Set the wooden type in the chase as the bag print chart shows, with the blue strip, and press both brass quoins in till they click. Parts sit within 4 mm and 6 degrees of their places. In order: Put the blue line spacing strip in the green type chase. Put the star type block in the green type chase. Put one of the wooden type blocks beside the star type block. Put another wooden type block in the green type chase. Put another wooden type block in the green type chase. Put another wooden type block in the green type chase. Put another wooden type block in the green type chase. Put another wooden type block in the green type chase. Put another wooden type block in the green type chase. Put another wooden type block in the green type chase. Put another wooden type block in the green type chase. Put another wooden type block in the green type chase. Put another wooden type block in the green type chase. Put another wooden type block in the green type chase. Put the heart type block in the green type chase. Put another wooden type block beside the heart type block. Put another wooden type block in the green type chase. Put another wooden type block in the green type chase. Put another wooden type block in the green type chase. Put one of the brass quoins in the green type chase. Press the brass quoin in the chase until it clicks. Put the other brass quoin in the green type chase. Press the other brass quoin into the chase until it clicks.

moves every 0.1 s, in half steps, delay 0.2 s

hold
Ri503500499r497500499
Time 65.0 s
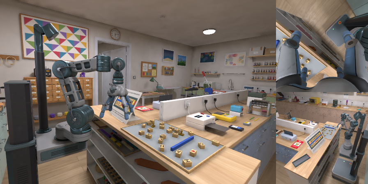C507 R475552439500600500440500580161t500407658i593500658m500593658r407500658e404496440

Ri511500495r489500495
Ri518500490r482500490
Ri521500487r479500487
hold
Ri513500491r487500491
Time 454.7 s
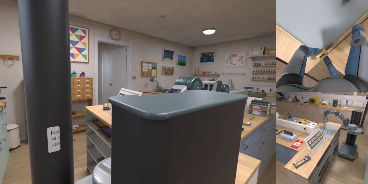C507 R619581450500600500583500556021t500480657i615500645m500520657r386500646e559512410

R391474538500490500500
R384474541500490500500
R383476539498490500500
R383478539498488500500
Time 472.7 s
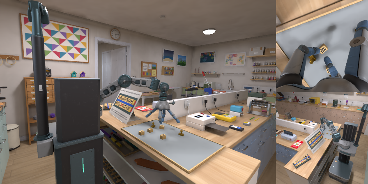C507 R550587507500600500456500410025t500478657i624500638m500522657r376500638e478512506

R500520500
R500510500
R500504500
hold
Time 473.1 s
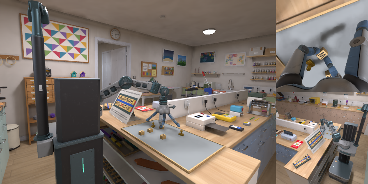C507 R550594507500600500456500410025t500478657i624500638m500522657r376500638e479515506

hold
Rt500505500m500495500
R500500500
Rt500505500
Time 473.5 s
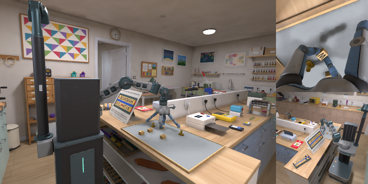C507 R550594507500600500456500410025t500478657i624500638m500522657r376500638e479515506

Rt500502499m500497498
Ri498500502m500495497r503500502
Ri496500503r504500504
Ri496500504r505500504
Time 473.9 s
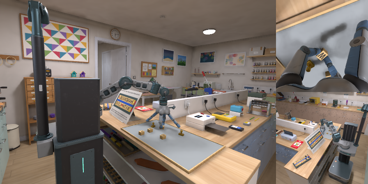C507 R550594507500600500456500410021t500481658i624500638m500521658r376500638e479515506

Ri496500503m500497499r507500505
Ri494500504r505500504
Ri496500503r505500504
Ri496500503m500496498
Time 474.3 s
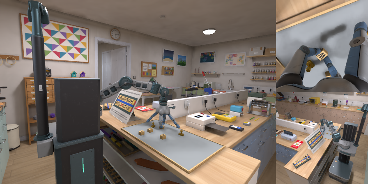C507 R550594507500600500456500410021t500480658i620500642m500520657r381500643e479515506

R500498500
R500486500
R498468500
R496446499
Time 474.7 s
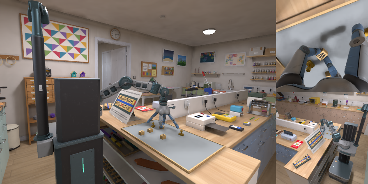C507 R550594507500600500456500410021t500480658i615500645m500520657r386500646e479515506

R492432500500498500500
R473438497500490502500
R450450496500482502500
R421454493500472500500
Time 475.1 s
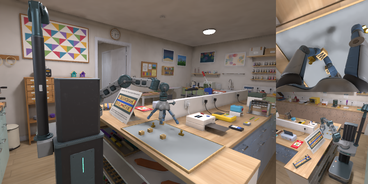C507 R550584507501600500457500410021t500480658i614500646m500520657r386500647e477511506

R399452494500462500500
R387452494500456502500
R385452494500454502500
R383454495498452502500
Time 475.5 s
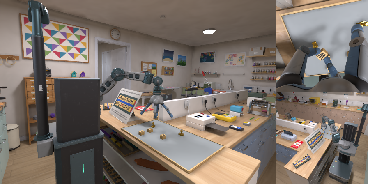C507 R535574505501600500475501403021t500480658i614500646m500520657r386500647e463498508

R381454497498450502500
R382454501498448502500
R385456505498444502500
R386460512498438502500
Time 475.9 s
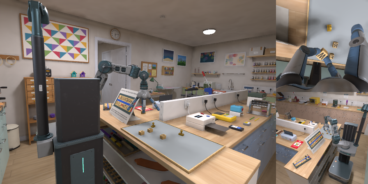C507 R510564505501600501510500400021t500480658i614500646m500520657r386500647e439486511

R390464520498434502500
R401472526499432504500
R414478531499430504500
R426486537498430502500
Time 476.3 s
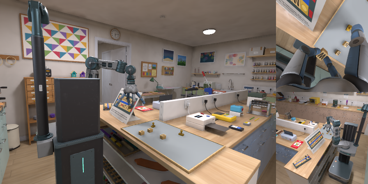C507 R486556507502600500552500414021t500480658i614500646m500520657r386500647e414481516

R433490542500432502500
R436494545500432502500
R440498549500432502500
R445500552498432502500e449508490
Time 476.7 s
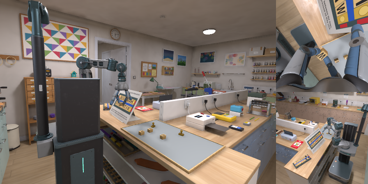C507 R470552515501600500587499450021t500480658i614500646m500520657r386500647e397481519

R447500553498432502500e454510485
R450502555500432502500e458508484
R448504557500432502500
R449506559500432500500
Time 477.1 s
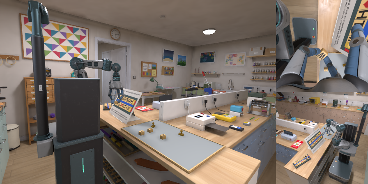C507 R458552525500600500600500498021t500480658i614500646m500520657r386500647e386483518

R451506559502432500500
R451506561502432502500
R453508562500432502500t500503498m500497499
R453510562500434500500
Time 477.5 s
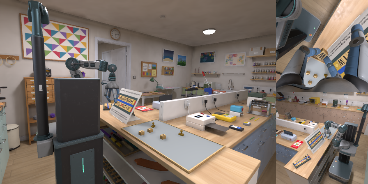C507 R447553538501600500588500547021t500480658i614500646m500520657r386500647e379484514

R453508562500434500500
R452508565502432500500
R454510566502432502500
R452512569500432502500
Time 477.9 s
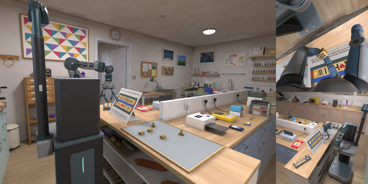C507 R437555551500600499555500583021t500481657i614500646m500520658r386500647e377483510

R453512571500432500500
R454514574502432500500
R454516576502432502500
R453518583502434502500
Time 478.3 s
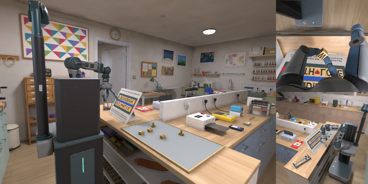C507 R427557565500600499508501600021t500481657i614500646m500520658r386500647e381482511

R452520589502434500500
R452524597502436500500
R456530605502444500500
R465536609502460502500
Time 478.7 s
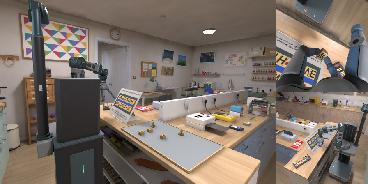C507 R417561583500600499459501591021t500481657i614500646m500520658r386500647e386481520

R473542609502480502500t500501500
R485548611502506500500
R498552611502526500500
R505554607502542500500
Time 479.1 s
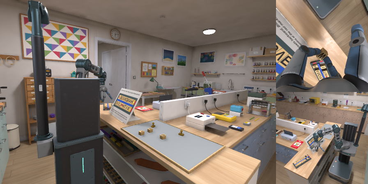C507 R409568605500600499433501574021t500481657i614500646m500520658r386500647e391483539

R511552598504550499500
R512546581504548499500
R512536563504542501500
R512524540504530501500
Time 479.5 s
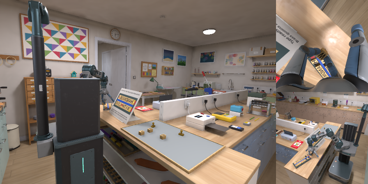C507 R408579627500600499454501589021t500480657i614500646m500520658r386500647e394494560

R511512524502520500500
R506504511
R503502504502504500500
hold
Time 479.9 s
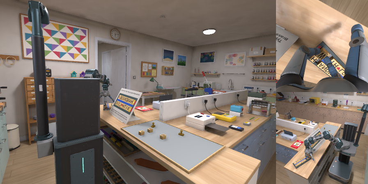C507 R410585637500600499474500597021t500480657i614500646m500520658r386500647e396502569

hold
hold
hold
hold
R498512500501502494500
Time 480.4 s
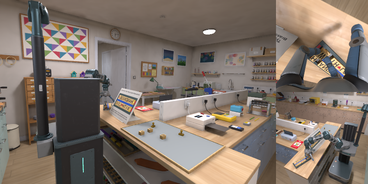C507 R410585638500600500476500597021t500480657i614500646m500520658r386500647e396502569

R498522498504502487500
R495524497504500487500
R498518498502500491500
R501512506501500494500
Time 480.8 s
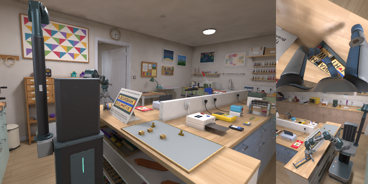C507 R410588637505600502477500597021t500480657i614500646m500520658r386500647e394502569

R500506512
R498502519
R498500521
R498500521
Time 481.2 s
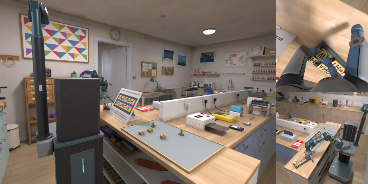C507 R410591639509600502477500597021t500480657i614500646m500520658r386500647e392503570

R496500519
R496500513
hold
R501500496
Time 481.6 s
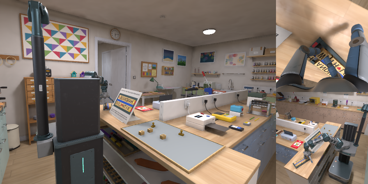C507 R410591643509600502477500597021t500480657i614500646m500520658r386500647e392507573

R503500485t500502499m500495498
R506500478
R506498478
R505500485
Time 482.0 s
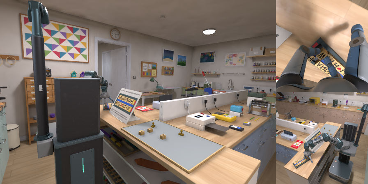C507 R410591642509600502476500597021t500480657i614500646m500520657r386500647e392506573

R502502491
R502506498498500502500
R502510500
R504514501497500507500
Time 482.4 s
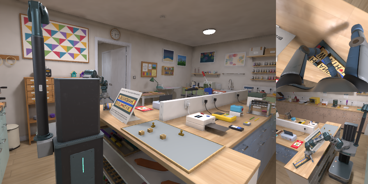C507 R411591639509600502476500597021t500480657i614500646m500520657r386500647e392503570

R502514500498500511500
R504510499498500513500
R504504497498500509500
R502502500499500504500
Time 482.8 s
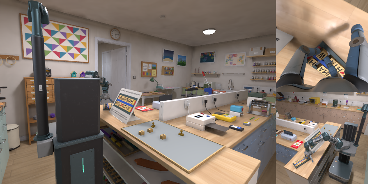C507 R411594639503600501477500597021t500480657i614500646m500520657r386500647e394505572

R500502500
R500500500
hold
hold
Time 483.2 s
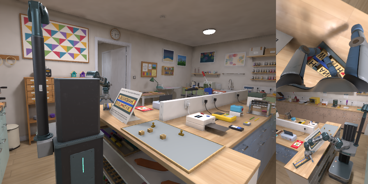C507 R411594639500600500477500597021t500480657i614500646m500520657r386500647e397506572

Rm500497499
Rt500501500m500499500
Rt500499500m500501500
Rt500496500m500503500
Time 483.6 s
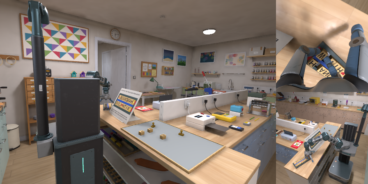C507 R411594639500600500477500597021t500480657i614500646m500520657r386500647e397506572

hold
hold
Rm500502500
hold
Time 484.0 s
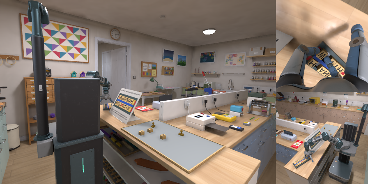C507 R411594639500600500477500597027t500477657i614500646m500522658r386500647e397506572

Rm500501500
hold
hold
R500486500
R500468500
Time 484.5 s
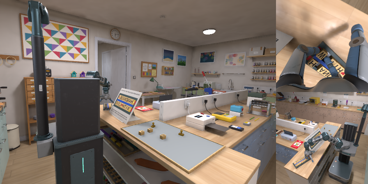C507 R411594639500600500477500597028t500476657i614500646m500523657r386500647e397506572

R499448496500498502500i504500497r496500497
R500436492500494502500t500504500i510500492m500496500r490500491
R501442473500482500500t500502499i507500494m500496498r492500494
R501456453500466500500t500504500i506500494m500497500r493500494
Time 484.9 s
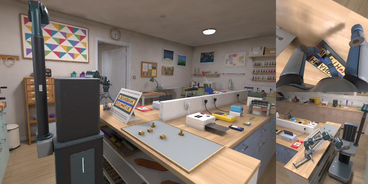C507 R411588639500600500476500597028t500476657i615500646m500523657r386500646e397504570

R500460429500450500500t500502499i501500499m500496498r498500499
R504458409500440500500t500502501i502500498m500499501r498500498
R508456394498436498500t500501499i500500501m500497499r501500500
R510456388498438498500t500499501i501500499m500502501r499500499
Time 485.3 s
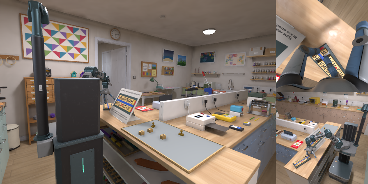C507 R411578629500600501455499589021t500480657i623500639m500520657r377500639e396494561

R516458387498450500500t500500501m500501501
R526460385498466500500t500500501
R538466384496488501500
R547472387496508501500
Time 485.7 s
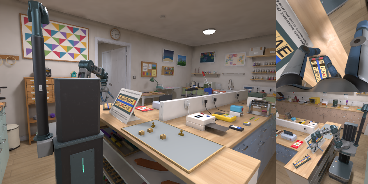C507 R414568607500600502421499562020t500480658i624500638m500519657r376500638e394483539

R556478391496528501500
R562482394496544501500
R569486397498554500500
R573488398498562500500
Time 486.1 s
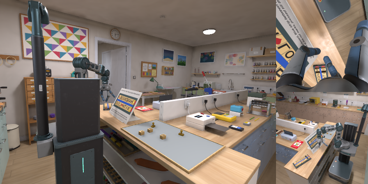C507 R423562583500600501423499564020t500481658i624500638m500520658r376500638e391481520

R578490399496566501500
R581492402496566501500
R583494406498564498500
R585498406498562498500
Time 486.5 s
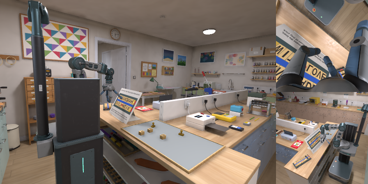C507 R438560561499600501456499590020t500481658i624500638m500520658r376500638e387482511

R588500409498558500500
R593502414498552500500
R598506419498542500500
R599510425498532498500
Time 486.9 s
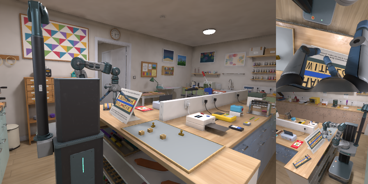C507 R455559542500600501498499600020t500481658i624500638m500520658r376500638e391482512

R602514431498524498500
R605516434500520498500
R608520440500518498500
R611522443500516498500
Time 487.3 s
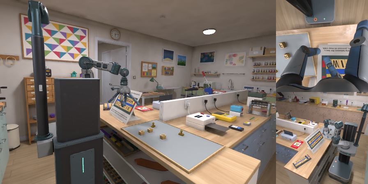C507 R476561526499600500523500597020t500481658i624500638m500520658r376500638e407481513

R613524451500516498500
R616526457500518498500
R617528464500526498500
R617530475500534498500
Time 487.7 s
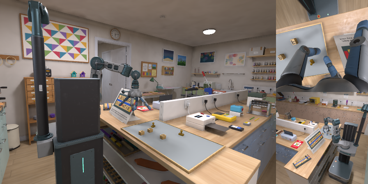C507 R499566513499600500536500593020t500481658i624500638m500520658r376500638e430482510

R608532491499546496500
R595532506499556496500
R573526516500556498500
R553520518500550498500
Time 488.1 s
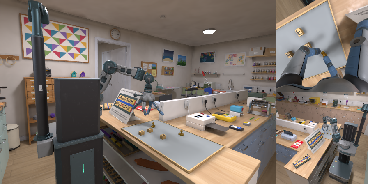C507 R523572507499600500557501582020t500481658i624500638m500520658r376500638e453489507

R534512516501536496500
R519508513501522496500
R509502506500510498500
R503500504500504500500
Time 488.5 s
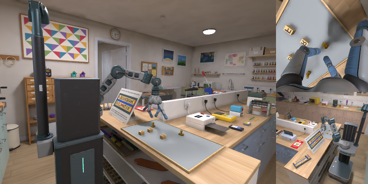C507 R535576510499600500582501557020t500481658i624500638m500520658r376500638e465496507

hold
hold
R500500500
hold
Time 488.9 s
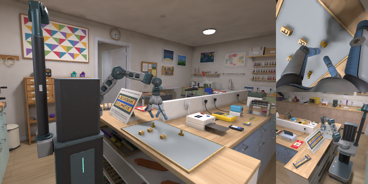C507 R536577511499600500585500552020t500481658i624500638m500520658r376500638e465497507

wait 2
R497512505
R494526509
R490540512
R492544512
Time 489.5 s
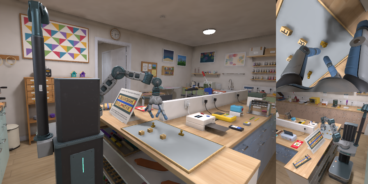C507 R536578511500600500585500552020t500481658i624500638m500520658r376500638e465497508

R494544509
R497540505
R498530500
R500518500500498498500
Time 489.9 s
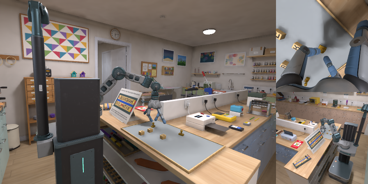C507 R534586513499600500585500553020t500481658i624500638m500520658r376500638e466498509

R498510500
R500506502
R500502500
hold
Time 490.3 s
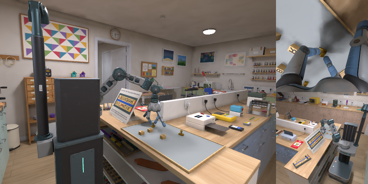C507 R534591514500600500585500553020t500481658i624500638m500520658r376500638e467499510

Rt500506500m500494500
hold
Rt500506500m500494500
Rt500502499m500498499
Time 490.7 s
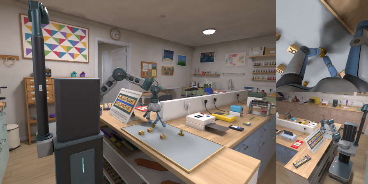C507 R534591513500600500585500553015t500483658i624500638m500518658r376500638e467499510

Rt500504498i498500502m500494497r504500503
Rt500504497i496500504r506500505
Rt500505498i495500504m500493497r507500506
Ri495500504r506500505
Rr506500504
